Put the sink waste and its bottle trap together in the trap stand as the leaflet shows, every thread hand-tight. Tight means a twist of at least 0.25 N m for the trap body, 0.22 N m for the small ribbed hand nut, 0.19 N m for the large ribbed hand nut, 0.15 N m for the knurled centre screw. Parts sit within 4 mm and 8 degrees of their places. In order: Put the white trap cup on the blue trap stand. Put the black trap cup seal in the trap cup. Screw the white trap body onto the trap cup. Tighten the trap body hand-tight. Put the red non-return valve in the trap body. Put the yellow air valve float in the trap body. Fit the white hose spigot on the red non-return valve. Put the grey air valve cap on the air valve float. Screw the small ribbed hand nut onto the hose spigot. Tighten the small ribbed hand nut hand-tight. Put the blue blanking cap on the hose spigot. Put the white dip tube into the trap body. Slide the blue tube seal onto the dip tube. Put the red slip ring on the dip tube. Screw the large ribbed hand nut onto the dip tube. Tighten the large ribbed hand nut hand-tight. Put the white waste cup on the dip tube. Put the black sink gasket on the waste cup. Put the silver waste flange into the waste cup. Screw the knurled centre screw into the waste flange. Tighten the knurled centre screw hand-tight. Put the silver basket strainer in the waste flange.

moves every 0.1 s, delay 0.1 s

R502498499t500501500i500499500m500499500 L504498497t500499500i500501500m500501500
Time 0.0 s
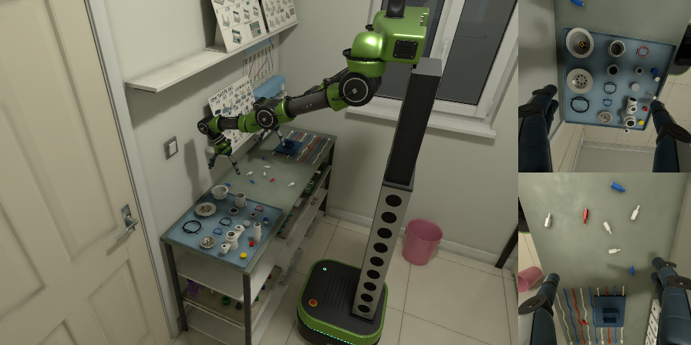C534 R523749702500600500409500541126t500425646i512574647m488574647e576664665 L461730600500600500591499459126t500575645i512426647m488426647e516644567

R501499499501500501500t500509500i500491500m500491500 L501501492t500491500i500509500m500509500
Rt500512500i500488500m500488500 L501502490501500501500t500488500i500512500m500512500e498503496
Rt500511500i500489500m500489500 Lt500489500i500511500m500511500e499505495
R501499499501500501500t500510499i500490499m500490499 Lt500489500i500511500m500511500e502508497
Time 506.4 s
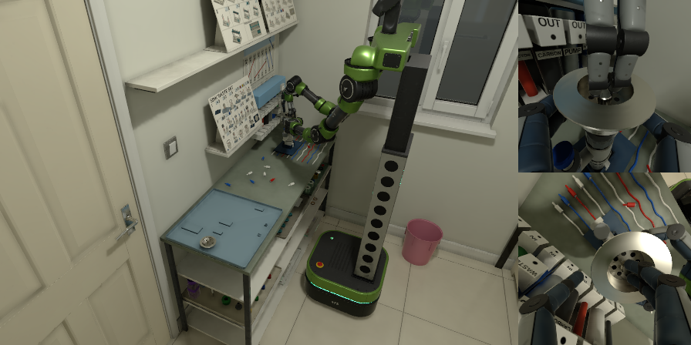C534 R551738783501600500550500413060t500461646i512536647m488540647e625711719 L557746774478526594597500523069t500542645i512455647m488456647e586705643

R515525505502544501500m500497501
R522524505503567501500i500497501m500496501
R525523504504578500500i500498502m500495502
R527522499505583500500
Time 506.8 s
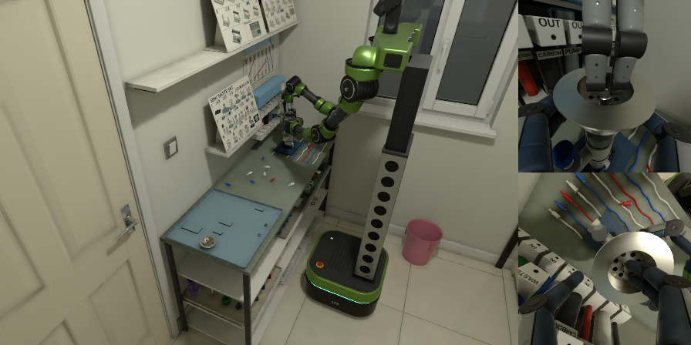C534 R554739784501600498526498403061t500461646i512537645m488541645e623710720 L557746774478526594597500523069t500542645i512455647m488456647e586705643

R526520495506581498500i500500503m500496503
R520513495507561498500m500496504
R511505497507532497500i500501504m500496504
R499504502506492497500i500502504m500495504
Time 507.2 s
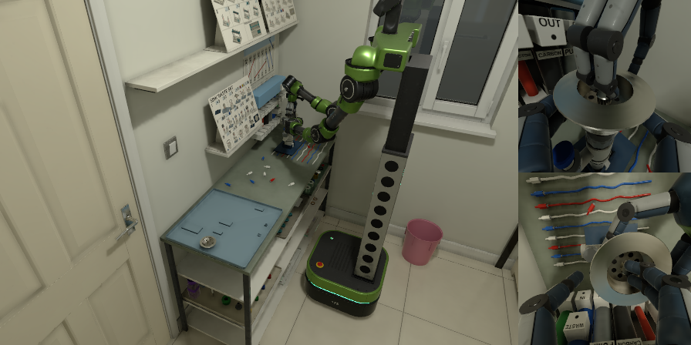C534 R561739783499600497448497415059t500461646i512536645m488540645e619708722 L557746774478526594597500523069t500542645i512455647m488456647e586705643

R489506505505459498500
R483507505504436498500i500502502
R479508502504425499500m500495501
R478508497504420500500m500497500
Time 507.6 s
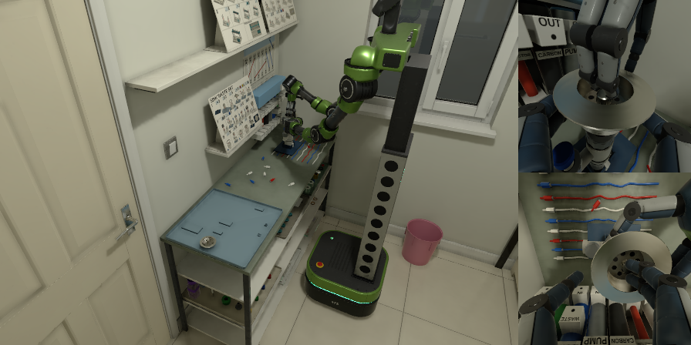C534 R558738784500600499472499404059t500461646i512538648m488537648e621709721 L557746774478526594597500523069t500542645i512455647m488456647e586705643

R479509494504423501500i500499500m500499500
R485516494505443501500i500499500m500501500
R493523497504471502500i500498500m500502499
R505525501503511501500m500503499
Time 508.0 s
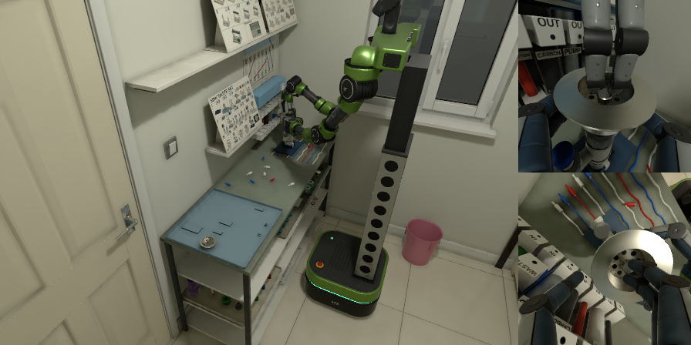C534 R551738783500600500550500413060t500461646i512542647m488534648e625711719 L557746774478526594597500523069t500542645i512456647m488456647e586705643

R516524505502544501500i500493502m500503499
R523523505503567501500i500492503m500504500
R527522503504578500500i500491504m500505500
R528521498505582500500i500491504m500507501
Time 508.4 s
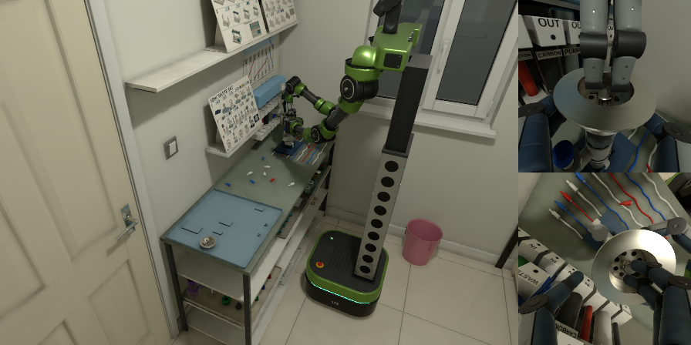C534 R554739784502600499526498403060t500461646i512543644m488533646e623710720 L557746774478526594597500523069t500542645i512456647m488456647e586705643

R527519495506580499500i500490505m500508501
R520512494506560498500m500510501
R512504497506532498500i500490506m500511502
R500503501506492498500i500489505m500512501
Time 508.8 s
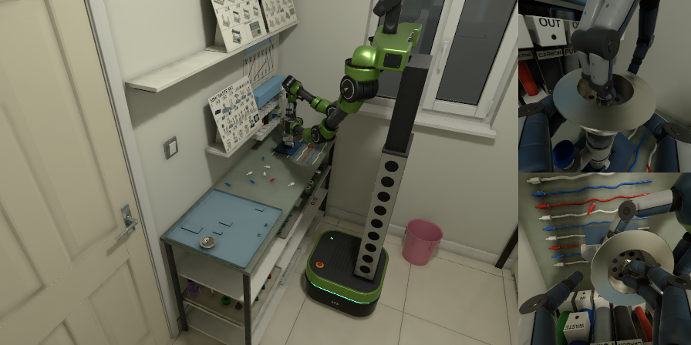C534 R561739783500600497448497415059t500461646i512541644m488532646e619707722 L557746774478526594597500523069t500542645i512456647m488456647e586705643

R490505505505458498500i500489504m500512501
R483507504505435499500i500489502m500505500
R480507502505425499500m500497500
R478508498505421501500m500495500
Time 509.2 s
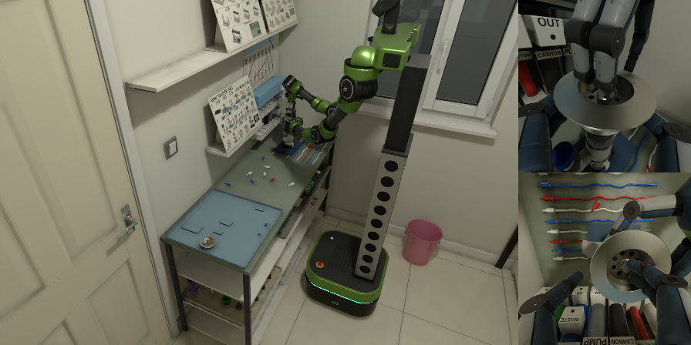C534 R558738784500600498472498404063t500461646i512539648m488544647e620709721 L557746774478526594597500523069t500542645i512456647m488457647e586705643

R479509495505423501500m500495500
R485517495504443502500i500491500
R493524497504471502500
R505526502503511502500i500489500
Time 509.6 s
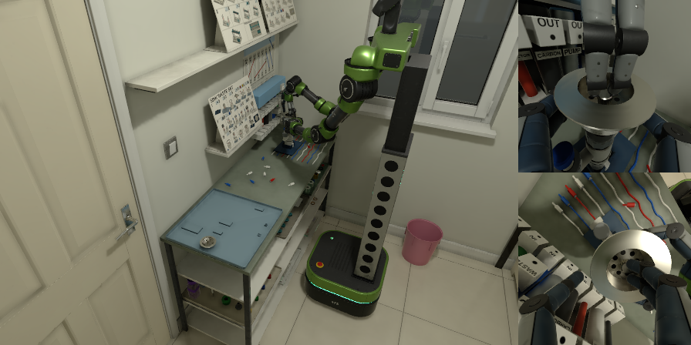C534 R551738783501600500550500413061t500461646i512540648m488539647e625711719 L557746774478526594597500523069t500542645i512456647m488456647e586705643

R515525505503544501500
R522524506503567501500i500487501m500499500
R526524505504578501500i500487502
R527523500506582500500i500488502
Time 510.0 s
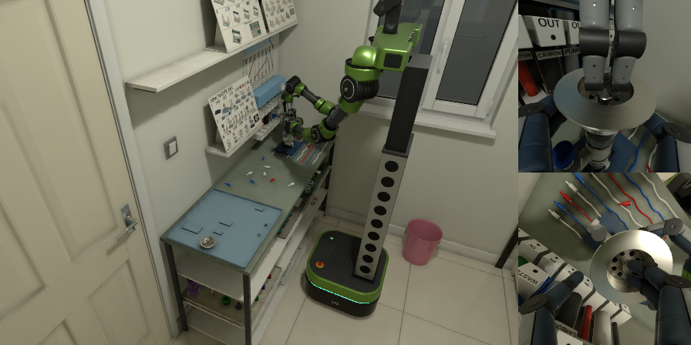C534 R554739783502600498526498403060t500461646i512539646m488537646e623710720 L557746774478526594597500523069t500542645i512456647m488456647e586705644

R527522496506580499500m500501502
R521521496507560498500m500502502
hold
R508521500506517496500i500490504m500503503
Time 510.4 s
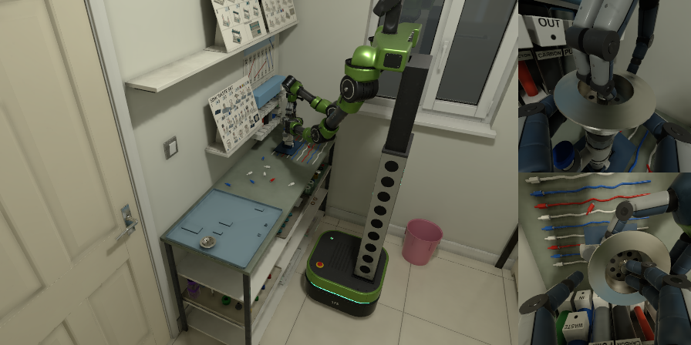C534 R560739782499600497448497415058t500461646i512537645m488536645e619707722 L557746774478526594597500523069t500542645i512456647m488456647e586705644

Ri500491504
R505522501
Rm500502502
R504522501505503496500i500491504
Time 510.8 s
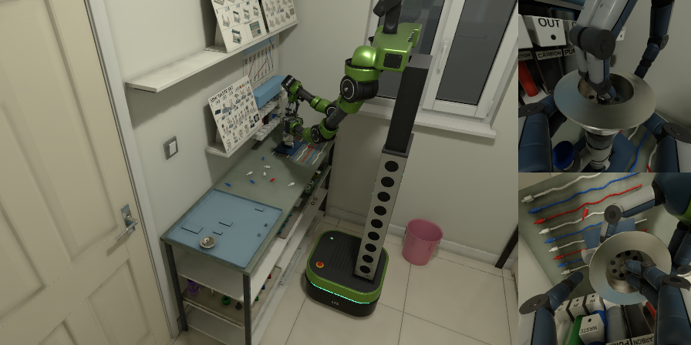C534 R561739782499600498438497422059t500461646i512537646m488538646e618707722 L557746774478526594597500523069t500542645i512456647m488456647e586705644

R505519501506503495500
R505517503507499495500i500491504
R499517506508478495500
R491518508507454496500i500491503
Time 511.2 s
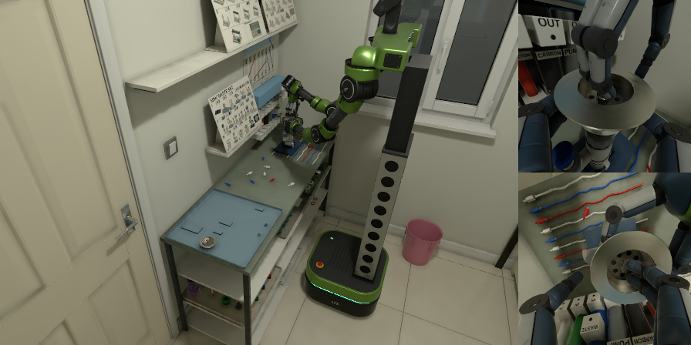C534 R562738783499600499439498421061t500461646i512539647m488539647e618707722 L557746774478526594597500523069t500542645i512456647m488456647e586705644

R484518507507435497500
R481519504506425498500
R480519499507421499500
R481520495507423501500i500489502m500499500
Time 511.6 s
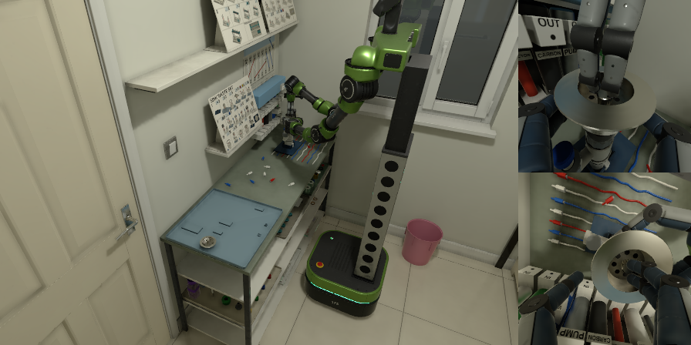C534 R556738784499600499503499400061t500461646i512539647m488539648e622710720 L557746774478526594597500523069t500542645i512456647m488457647e586705643

R487527495507444502500 Li500514498
R495535498506471502500
R507537503505511501500m500498500
R517537507504544501500m500497500
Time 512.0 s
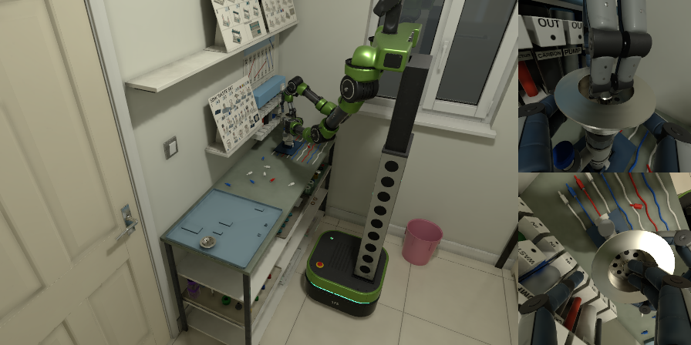C534 R551738783499600501556501417062t500461646i512540646m488541647e626711719 L557746774478526594597500523069t500542645i512456647m488457647e586705644

R498501502500497500500t500499500 L499501502500500500500
hold
Ri500494506
Ri500495504m500500499
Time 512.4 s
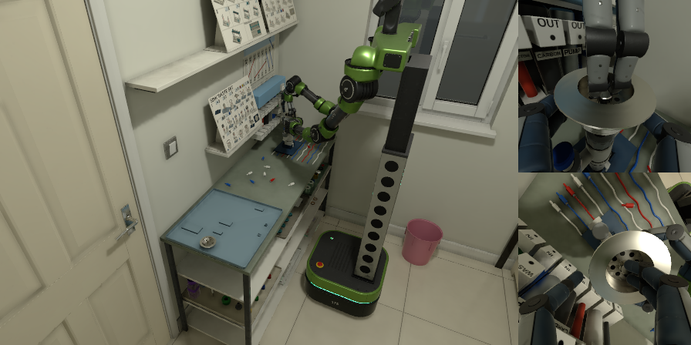C534 R551738783502600497549497413060t500461646i512536647m488538647e624710720 L557746775478526594597500523069t500542645i512455647m488456647e586705644

Rm500501500
Ri500494501m500501500 L502501497
R501501498i500494499
R500498499502500502500
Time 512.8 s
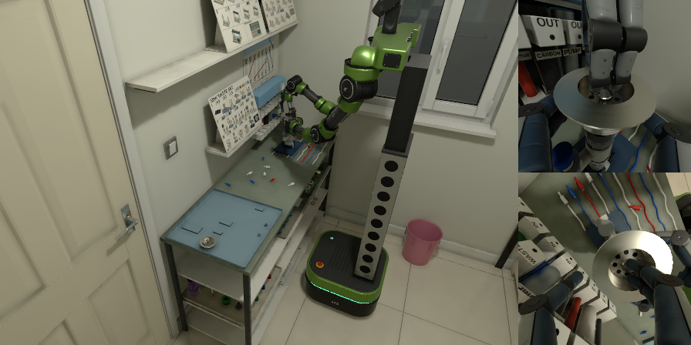C534 R551737783500600499556499417061t500460646i512538650m488539647e625711720 L557746774478526594597500523069t500542645i512456647m488457647e586705643

R500495498502495503500i500495498
R500492497503490503500i500497498
R500492496503490503500i500504498
R500495496502493502500i500506499
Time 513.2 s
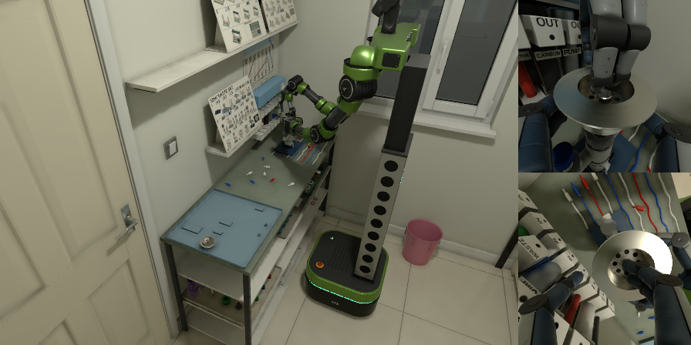C534 R550736783498600501561502421058t500460646i512532648m488539647e626712719 L557746775478526594597500523069t500542645i512456647m488457647e586705643

hold
hold
Ri500502500
hold
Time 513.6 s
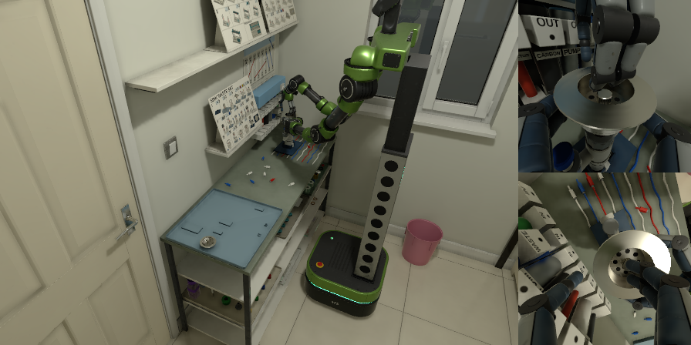C534 R550735783497600503564504424061t500460646i512538647m488539647e627712718 L557747775478526594597500523069t500542645i512456647m488457647e586705643

hold
R501499499
R501501500499501499500
R501503501498503497500
R501509501497504496500
R501514501
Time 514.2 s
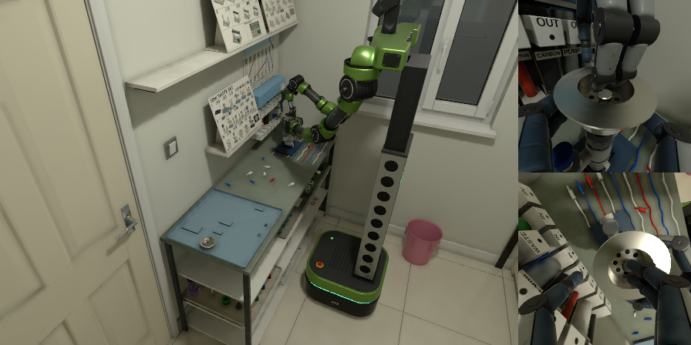C534 R550736783498600502564503423061t500460646i512539647m488539647e627712719 L557747775478526594597500523069t500542645i512456647m488457647e586705643

R505516501499515498500
R512511504500538499500
R519510505500560500500
R524509505501574500500
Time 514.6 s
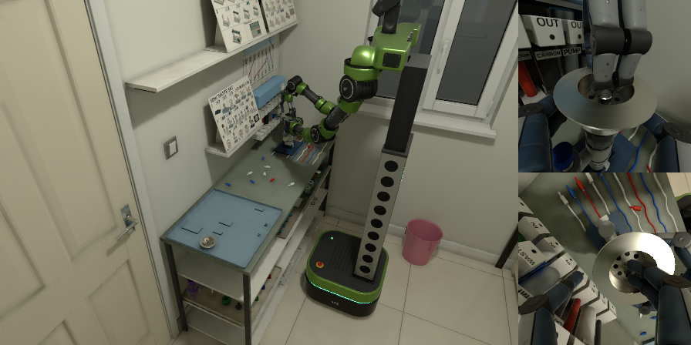C534 R552738784501600499551499414062t500460646i512538646m488540646e625711720 L557747774478526594597500523069t500542645i512456647m488457647e586705643

R525509501502580500500
R526508496503582499500i500502501
R522504493503570499500i500503501
R514496495503547498500
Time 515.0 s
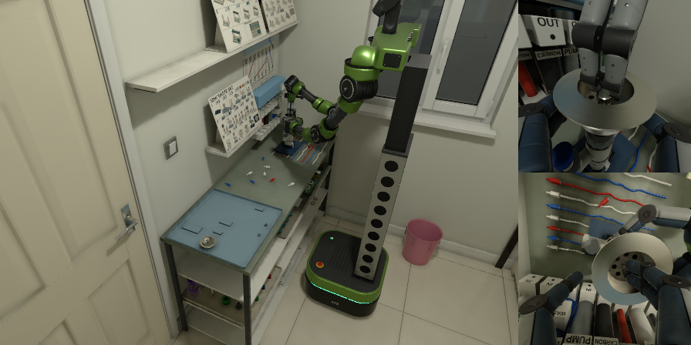C534 R559739784499600497473496404060t500460646i512537646m488539646e621709721 L557747774478526594597500523069t500542645i512455647m488457647e586705643

R503493499503511498500i500504502m500500502
R492493504502473498500
R483494505501444499500
R479496503501428500500i500499500m500499500
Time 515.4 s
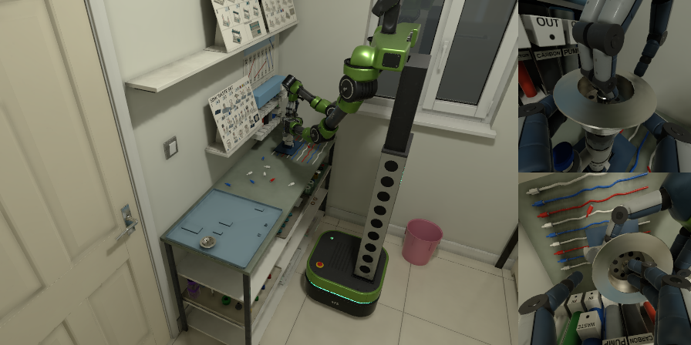C534 R561738784500600499448499414063t500460646i512541647m488539647e619708722 L557747775478526594597500523069t500542645i512456647m488457647e586705643

R477497499501421501500i500498499m500500499
R476498495501418502500
R479502494502431502500
R486510495502455502500
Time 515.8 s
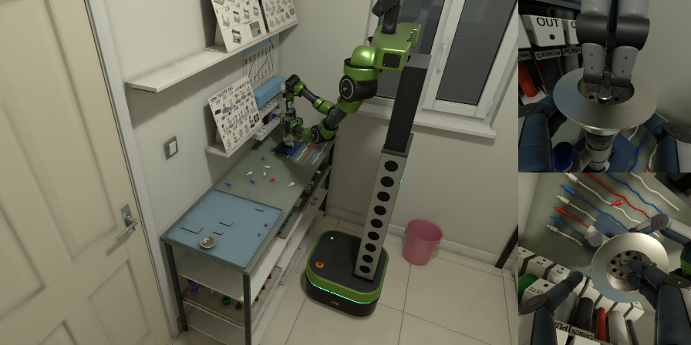C534 R554737784502600498526497404062t500460646i512539647m488539647e623710720 L557747775478526594597500523069t500542645i512456647m488457647e586705643

R497513499502491502500
R509510503501528501500
R518510505500557501500
R523509505501573500500i500499501m500498501
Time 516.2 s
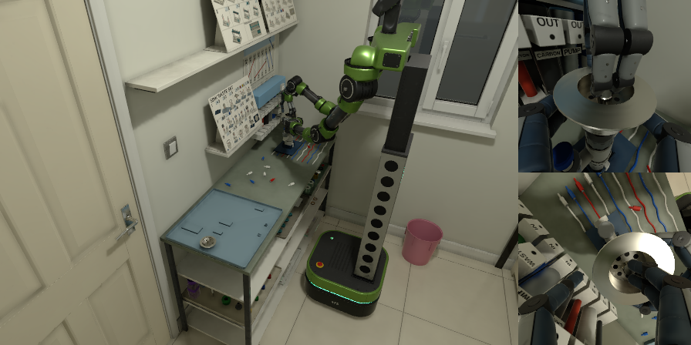C534 R552738784501600499551499414063t500460646i512540646m488541646e625711720 L557747774478526594597500523069t500542645i512456647m488457647e586705643

R525508501502580500500m500498501
R526508496503583499500
R522504494503571499500
R515496495503548498500m500498502
